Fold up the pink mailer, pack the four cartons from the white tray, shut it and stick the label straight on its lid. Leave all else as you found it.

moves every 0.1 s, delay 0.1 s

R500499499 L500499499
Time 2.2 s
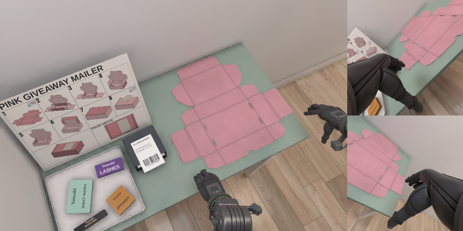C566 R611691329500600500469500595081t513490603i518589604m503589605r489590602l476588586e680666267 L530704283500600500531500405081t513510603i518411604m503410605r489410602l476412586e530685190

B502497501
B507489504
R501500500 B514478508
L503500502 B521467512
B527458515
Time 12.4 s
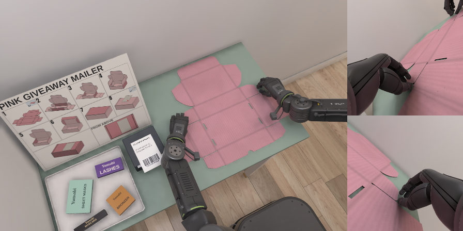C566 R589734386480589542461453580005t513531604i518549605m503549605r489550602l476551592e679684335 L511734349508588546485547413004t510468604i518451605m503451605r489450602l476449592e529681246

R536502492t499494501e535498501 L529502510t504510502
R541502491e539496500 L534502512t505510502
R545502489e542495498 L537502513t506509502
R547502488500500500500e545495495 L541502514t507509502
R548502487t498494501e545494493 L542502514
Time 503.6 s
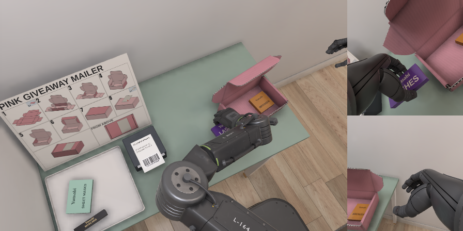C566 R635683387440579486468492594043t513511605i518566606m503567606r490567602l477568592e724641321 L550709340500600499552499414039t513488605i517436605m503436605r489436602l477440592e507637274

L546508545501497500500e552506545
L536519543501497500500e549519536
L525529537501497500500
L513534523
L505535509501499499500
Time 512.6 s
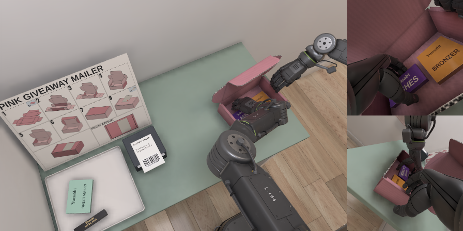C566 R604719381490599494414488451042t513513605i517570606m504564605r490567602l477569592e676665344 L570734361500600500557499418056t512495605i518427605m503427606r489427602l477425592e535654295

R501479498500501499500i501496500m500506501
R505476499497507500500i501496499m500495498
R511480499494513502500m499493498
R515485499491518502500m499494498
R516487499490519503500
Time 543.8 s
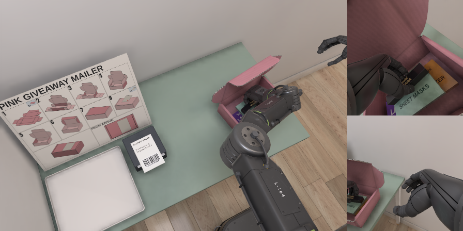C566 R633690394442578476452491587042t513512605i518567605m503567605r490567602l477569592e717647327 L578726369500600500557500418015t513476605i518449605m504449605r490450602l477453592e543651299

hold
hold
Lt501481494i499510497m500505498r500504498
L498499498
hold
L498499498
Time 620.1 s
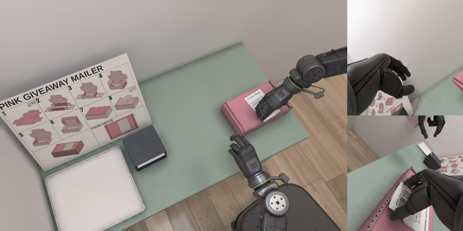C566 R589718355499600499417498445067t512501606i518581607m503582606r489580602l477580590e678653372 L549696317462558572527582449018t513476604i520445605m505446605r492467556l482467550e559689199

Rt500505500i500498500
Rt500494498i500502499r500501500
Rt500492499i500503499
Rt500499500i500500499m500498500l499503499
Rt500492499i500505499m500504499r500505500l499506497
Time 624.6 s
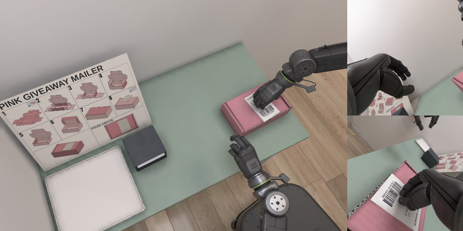C566 R584719360499600501416500445003t511532604i517548605m503549605r489550602l477552592e673654371 L549696317462558572527582449018t513476604i520445605m505446605r492467556l482467550e559689199

R511504485t502495501m500502501
R511504485i500502501
R508503489t503496502
R506503493
Rt504497502
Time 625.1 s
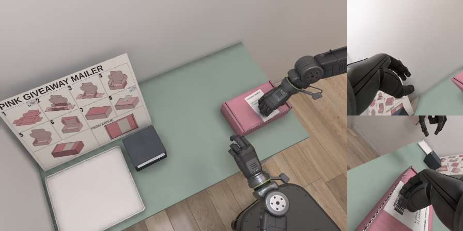C566 R588719355499600501416500445008t511529604i518550605m503550605r489550602l477552592e676652372 L549696317462558572527582449018t513476604i520445605m505446605r492467556l482467550e559689199

Rm500501501
Rt506496501i500500501
Ri500499500
Rt507496501
R503503499i500499499
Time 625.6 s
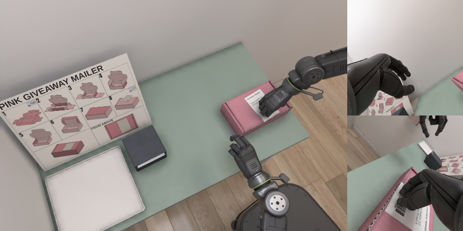C566 R588719354499600501416500445009t514529605i518550606m503550605r489550602l477552592e677652372 L549696317462558572527582449018t513476604i520445605m505446605r492467556l482467550e559689199

R503497499
R504492499
R503491499t501497500
Rt497502499m500499499
R501497499t496503499
hold
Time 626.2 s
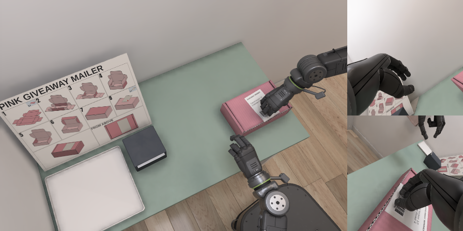C566 R589717354500600501416500445011t516526605i518549605m503551606r489550602l477552592e678651373 L549696317462558572527582449018t513476604i520445605m505446605r492467556l482467550e559689199

hold
Rt499498500i500503500m500503500r500503500l500503500
Rt500492500i500509500m500509500r500508500l500508500
Rt500487500i500514500m500514500r500509500l500511500
Rt500484500i500516500m500515500r500512500l501512500
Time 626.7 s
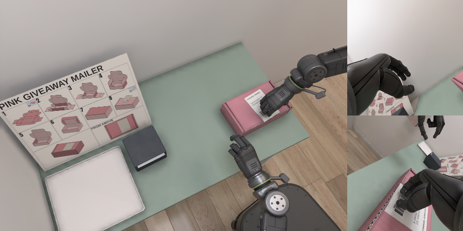C566 R589717354500600500416500445019t513524605i518555605m503556605r489556602l476557592e678651373 L549696317462558572527582449018t513476604i520445605m505446605r492467556l482467550e559689199

Rr500511500l501510500
Rr500508500l500507500
Rm500502500
Rr500502500
hold
R501500499
R501501499
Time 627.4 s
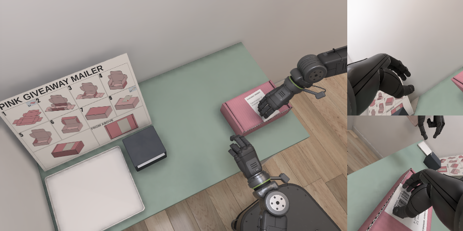C566 R589717354500600500416500445046t513510605i518568605m503569605r489569602l477570592e678651373 L549696317462558572527582449018t513476604i520445605m505446605r492467556l482467550e559689199

R501502499
R501504499
R501505499
R501506499
R501505500
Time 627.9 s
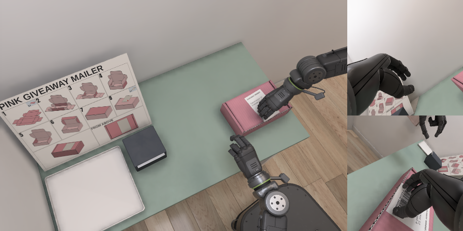C566 R589718354500600500416500445046t513510605i518568605m503569605r489569602l477570592e678651373 L549696317462558572527582449018t513476604i520445605m505446605r492467556l482467550e559689199

R501505500
R501506500
R501505501
R498505505m500501501
R495504510i500501501
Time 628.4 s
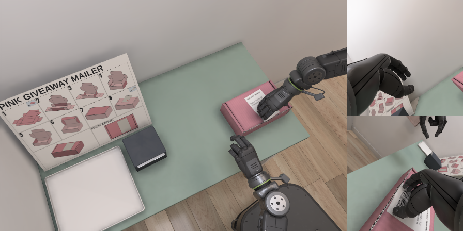C566 R589719354499600500416499445046t513510605i518568605m503568605r489569602l477570592e678652372 L549696317462558572527582449018t513476604i520445605m505446605r492467556l482467550e559689199

R492503514
R491502516m500502501
R491502516m500502501
R491502516
R491501515i499500500
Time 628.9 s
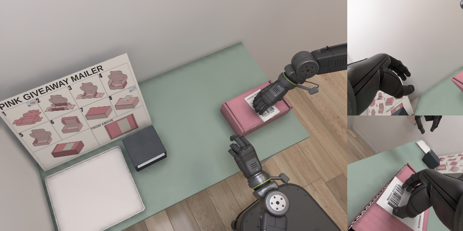C566 R585719360499600500417499445047t513510605i518569606m504569605r489569602l477570592e675654372 L549696317462558572527582449018t513476604i520445605m505446605r492467556l482467550e559689200

R492501515i499500500m499500500
R491502515e487499498
R491502515e487500497
R491502516i501499500e486501497
R491501516t497500500
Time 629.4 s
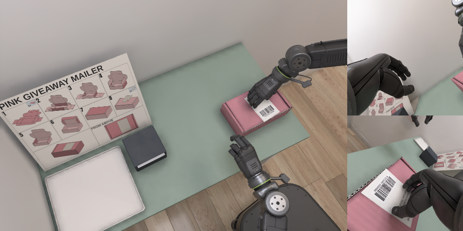C566 R581719366500600500417500445047t514510605i517569606m503568605r489569602l477570592e670654371 L549696317461558572527582449018t513476604i520445605m505446605r492467556l482467550e559689199

R492501516
R492499515m499501501
R495491511t497501499
R499482506500501501500
R510476504499506503500t501500500
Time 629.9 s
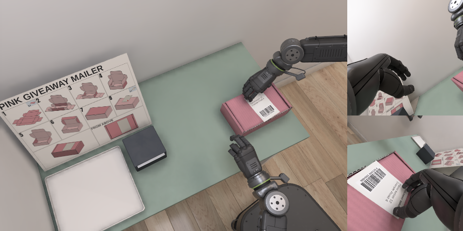C566 R577717372500600500416500445046t511510604i518568606m503569606r489569602l477570592e665655369 L549696318462558572527582449018t513476604i520445605m505446605r492467556l482467550e559689199

R521476505498512506500m501500500
R528477505497517508500
R529478505496519509500e550488507
R529479505496519509500e548487504
R527481504496517508500
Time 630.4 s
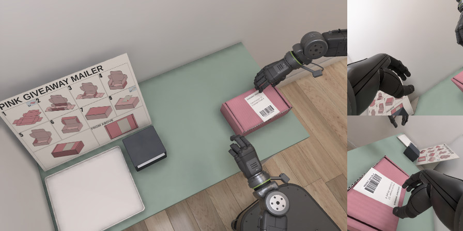C566 R586707374490599498407490464046t513510604i518568606m503569606r489569602l477570592e680650373 L549696317462558572527582449018t513476604i520445605m505446605r492467556l482467550e559689199

R519486502497511506500
R510493500
hold
hold
hold
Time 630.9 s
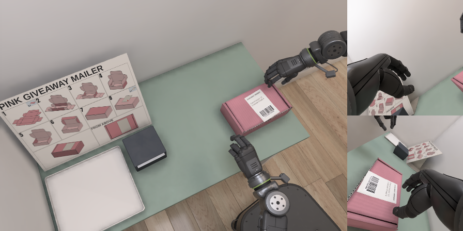C566 R592703375483598497404482476046t513510604i518568606m503569606r489569602l477570592e692647373 L549696317462558572527582449018t513476604i520445605m505446605r492467556l482467550e559689199

R498506483501499497500t500497500i500503500m500502500r500503500l500503500
R496512467502497494500t500495500i500506500m500505500r500506500l500506499
R494517456502496491500t500495500r500505500
R493518455502496491500
R494524459502496491500e474498501
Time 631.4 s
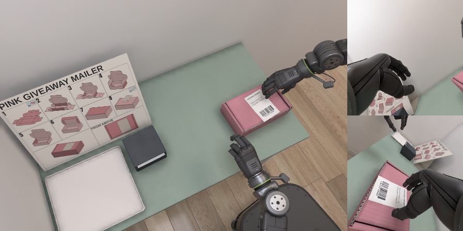C566 R591707365490600498404490473056t513505604i518574606m503574606r489574602l477576591e689646374 L549696317461558572527582449018t513476604i520445605m505446605r492467556l482467550e559689199

R495529466502496492500
R498526479502497494500
R499517489
R501510496
R501508499
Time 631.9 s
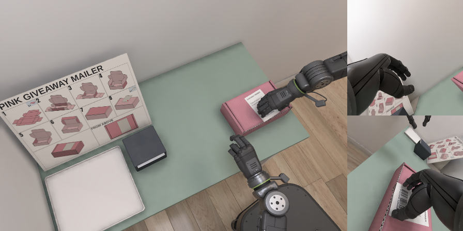C566 R589718354500600500405500469057t512505604i518574606m503574606r489575602l477576591e679647374 L549696317462558572527582449018t513476604i520445605m505446605r492467556l482467550e559689199

R501507499
R501507499
hold
Rm500501500
R501506500
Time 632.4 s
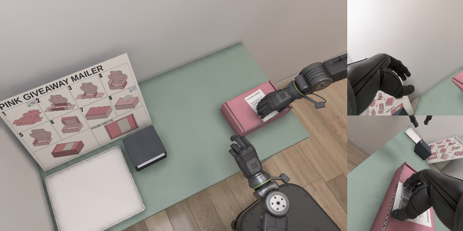C566 R589719354498600500405499469057t512504604i518574605m503574605r489575602l477576591e679648373 L549696317461558572527582449018t513476604i520445605m505446605r492467556l482467550e559689199

hold
Ri500501500m500501500
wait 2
R501500500i499501500
R501495500t501501500
R501489500m500501500
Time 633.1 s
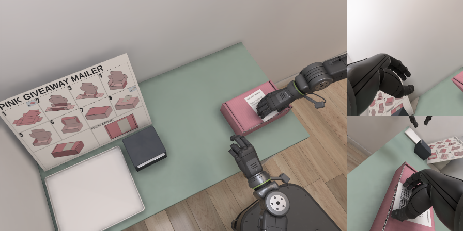C566 R589719354499600500405499469057t512504604i518574605m503574605r489575602l477576591e679649373 L549696317462558572527582449018t513476604i520445605m505446605r492467556l482467550e559689200

R502483502
R504480513500501503500i501500500
R506478526498503506500m500499500
R507477537497504508500
R507478541497504509500t499500500
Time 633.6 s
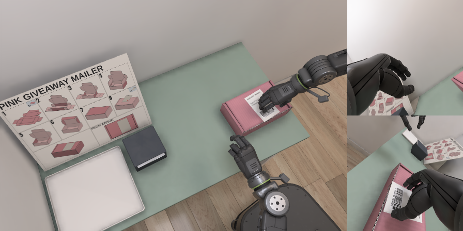C566 R590712358497600500405497470057t513505604i518575605m503575605r489575602l477576591e683646374 L549696317462558572527582449018t513476604i520445605m505446605r492467556l482467550e559689199

R507478541498504509500
R507480537498504509500
R506485525499503506500
hold
R501498503500501501500
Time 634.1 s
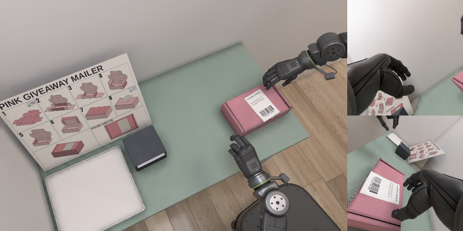C566 R592703374484599496404483476057t512505604i518575605m503574605r489575602l477576591e692647373 L549696317462558572527582449018t513476604i520445605m505446605r492467556l482467550e559689199

hold
hold
R515494500500503502500t500497500i500502500m500503500r500502500l500502499e515492499 L501498497t500503500i500497500m500496500
R529489501500506503500t500492500i500508500m500508500r500508500l500507497e532490496 L502496494t500509500i500491500m500491500
R540485501500508504500t500487500i500512500m500513500r500510500l500510495e545490492 L503494491t500514500i500486500m500486500
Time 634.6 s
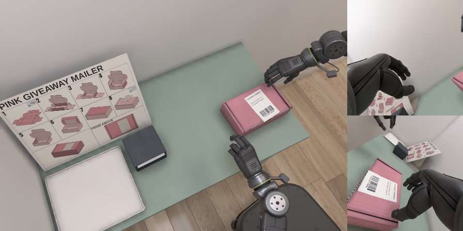C566 R594702376482598497404482479060t512503604i518576605m503576605r489576602l477577591e694646373 L549696317462558572527582449021t513478604i520444605m505443605r492467556l482467550e559689199

R542484500499508504500t500487498i500510499m500513499r500513499l500510495e546492489 L503493491t500517500i500484500m500484500
R541484501499508504500i500507498e544491487 L502494491t500518500i500483500m500483500
R540485502499508504500 L501494492t500518500i500483500m500483500
R540485502499508504500 L501494491t500515499i500487500m500484500
R540485502499508505500 L502494491t500509498i500493499m500490500
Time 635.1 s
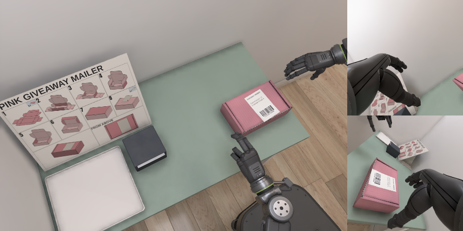C566 R612695377475597499404475491081t512489603i518590604m503590604r489590602l477588585e714642368 L550693314462558572527582449075t513504605i520416606m505417606r492467556l482467550e558686196

R540485502499508505500 L502494491t500504499i500497499
R538486501499508504500 L502495492
R526490500 L501497494i500497499
R513495500500503501500
hold
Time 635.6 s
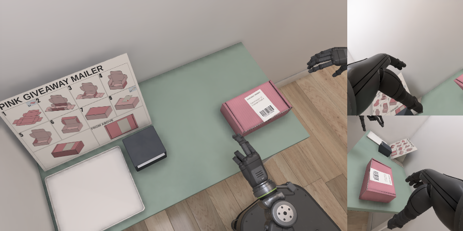C566 R627689378469595501405469502081t512489603i518590604m503590604r489590602l477588585e732639358 L551691310462558572527582449081t512511603i520413605m506410606r492467556l482467550e557683193

hold
hold
hold
hold
L500499498
hold
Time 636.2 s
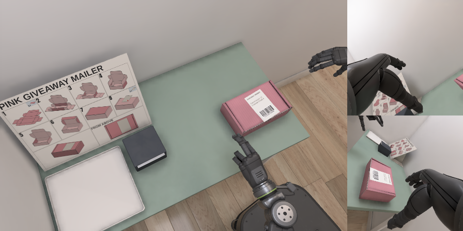C566 R628689378469595502405469502081t512489603i518590604m503590604r489590602l477588585e732639358 L550691310461558572527582449081t513511603i520412605m506410606r492467556l482467550e557683193

L500499498
hold
hold
hold
hold
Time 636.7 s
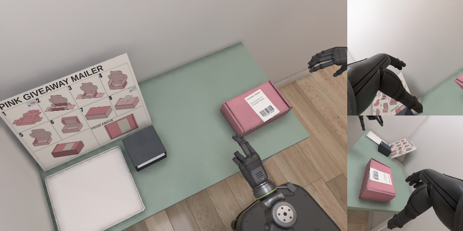C566 R627690378469595502405469502081t512489603i518590604m503590604r489590602l477588585e732639358 L550691310462558572527582449081t513511603i520412605m506410606r492467556l482467550e557682193

hold
hold
hold
hold
hold
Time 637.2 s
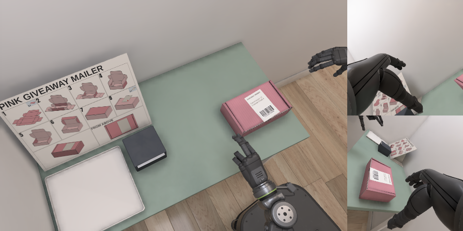C566 R627690378469595502405469502081t512489603i518590604m503590604r489590602l477588585e732639358 L550691310462558572527582449081t513511603i520412605m505410606r492467556l482467550e557682193

done
